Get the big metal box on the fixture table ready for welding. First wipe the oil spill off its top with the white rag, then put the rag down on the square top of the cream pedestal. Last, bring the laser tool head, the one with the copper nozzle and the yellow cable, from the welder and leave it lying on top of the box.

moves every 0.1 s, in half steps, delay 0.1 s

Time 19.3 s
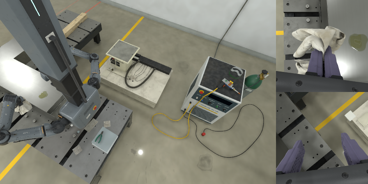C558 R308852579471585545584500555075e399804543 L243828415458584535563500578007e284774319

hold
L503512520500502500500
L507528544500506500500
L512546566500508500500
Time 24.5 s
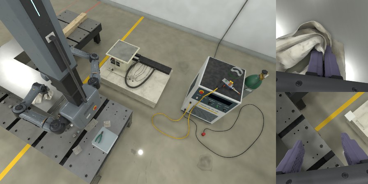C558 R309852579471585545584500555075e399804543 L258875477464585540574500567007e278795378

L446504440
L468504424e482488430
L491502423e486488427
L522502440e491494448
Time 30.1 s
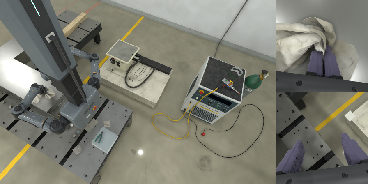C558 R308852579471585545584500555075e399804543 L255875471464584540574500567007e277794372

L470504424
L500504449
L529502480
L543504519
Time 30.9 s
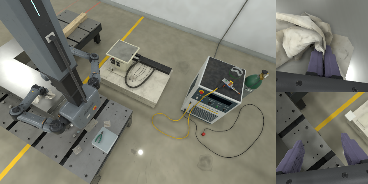C558 R308852579471585545584500555075e399804543 L261875472464584540574500567007e277793372

L461502490
L450502452
L456502433
L474504424e484492429
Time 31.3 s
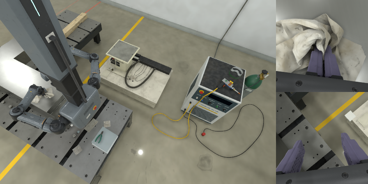C558 R308852579471585545584500555075e399804543 L254875468464584540574500567007e277794372

L493504430
L519504476
L541504528
L549502562
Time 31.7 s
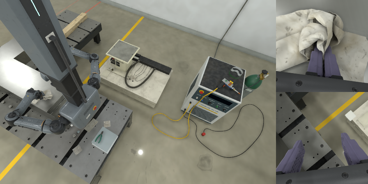C558 R308852579471585544584500555075e399804543 L255875460464584540574500567007e274793361

L539502571
L514502565
L488502546
L468502500
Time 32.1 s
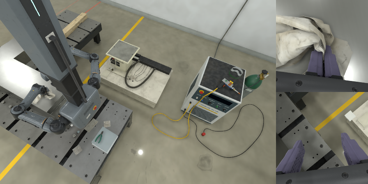C558 R308852579471585545584500555075e399804543 L260875474464585540574500567007e278794375

L457502455
L455502429e481494432
L465500421e484490427
L482480428e489482430
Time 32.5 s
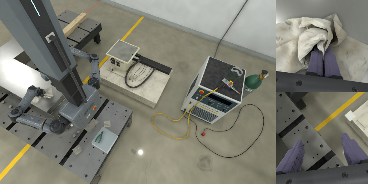C558 R308852579471585545584500555075e399804543 L252875465464584540574500567007e276794368

L496454440e495470436
L502424457e502456451
L503404472e507448466
L500398475e511446469
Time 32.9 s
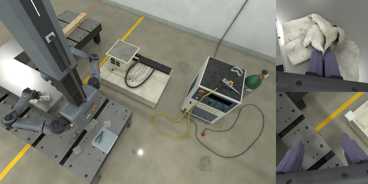C558 R308852579471585545584500555075e399804543 L252863453464584540574500567007e275787354

L497400467e512448462
L491408450500496500500
L486418435500492500500
L480434422500490500500
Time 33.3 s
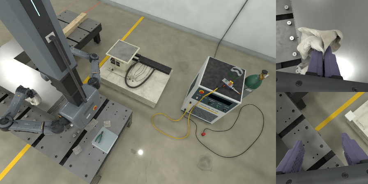C558 R308852579471585545584500555075e399804543 L251841443463584539573500569007e277777345

L474450412500490500500
L470462407500488500500
L470470407500488500500
L476478424500490500500e520498440
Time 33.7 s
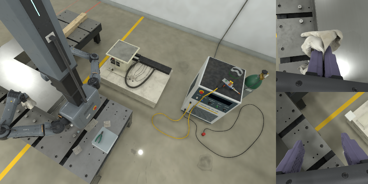C558 R308852579471585545584500555075e399804543 L245831424460584537567499575007e281774328

L482486447500492500500
L489492474
L497498492
hold
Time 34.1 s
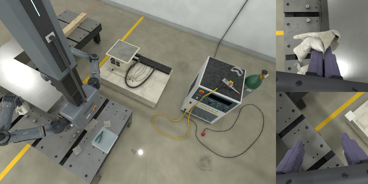C558 R308852579471585545584500555075e399804543 L242828414458584535563499577007e284774318

hold
hold
hold
hold
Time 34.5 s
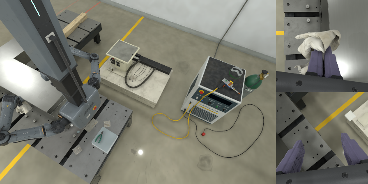C558 R308852579471585545584500555075e399804543 L242828414458584535563499577007e284774318

hold
hold
hold
hold
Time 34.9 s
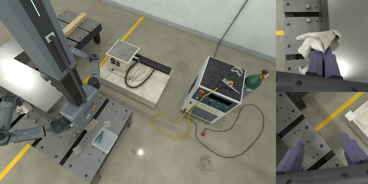C558 R308852579471585545584500555075e399804543 L242828414458584535563499577007e284774318

hold
hold
hold
hold
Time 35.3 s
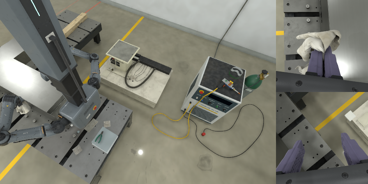C558 R308852579471585545584500555075e399804543 L242828414458584535563499577007e284774318

hold
hold
hold
hold
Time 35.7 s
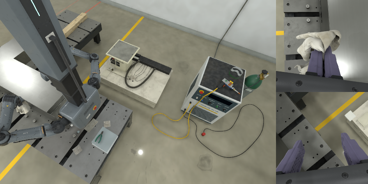C558 R308852579471585545584500555075e399804543 L242828414458584535563499577007e284774318

hold
hold
hold
hold
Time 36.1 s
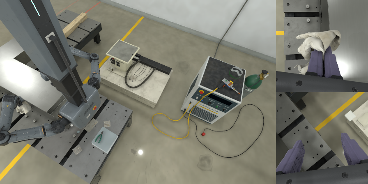C558 R308852579471585545584500555075e399804543 L242828414458584535563499577007e284774318

hold
hold
hold
hold
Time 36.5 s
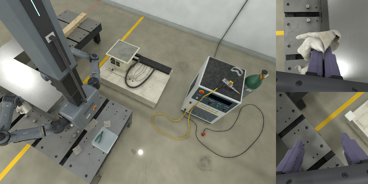C558 R308852579471585545584500555075e399804543 L242828414458584535563499577007e284774318

hold
hold
hold
hold
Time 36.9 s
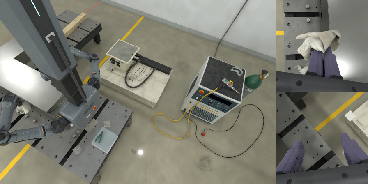C558 R308852579471585545584500555075e399804543 L242828414458584535563499577007e284774318

hold
hold
hold
hold
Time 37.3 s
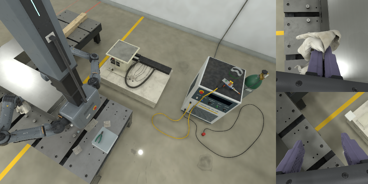C558 R308852579471585545584500555075e399804543 L242828414458584535563499577007e284774318

hold
hold
L503514520500502500500
L507530544500504500500
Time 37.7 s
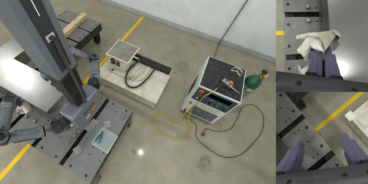C558 R308852579471585545584500555075e399804543 L242828414458584535563499577007e284774318

L510546566500508500500
L515556580500510500500
L517560587500510500500
L515560588500510500500e482514576
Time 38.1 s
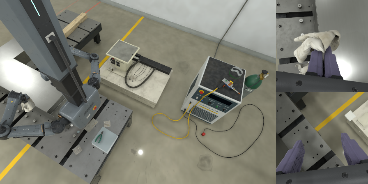C558 R308852579471585545584500555075e399804543 L245839430461584537568500573007e280776329

L515564581500510500500
L514570573500510500500
L513574557500508500500
L512578540
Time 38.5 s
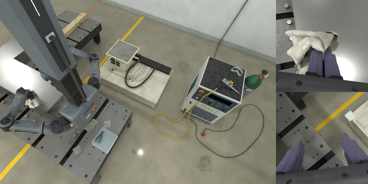C558 R308852579471585545584500555075e399804543 L248854447464585539573500568007e276781346

L509580526
L513578519
L527562512e498526518
L548542511
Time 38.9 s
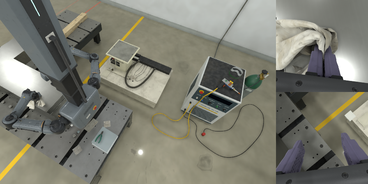C558 R308852579471585545584500555075e399804543 L250872453464585539574500568007e274791354

L560520522
L564508539
L555508557
L539508571
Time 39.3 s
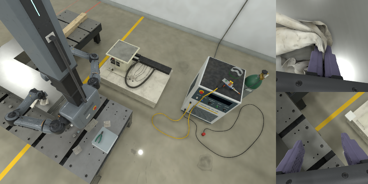C558 R308852579471585545584500555075e399804543 L262875460463584540574500568007e274792361

L511506576
L485506573
L457506553
L434506525
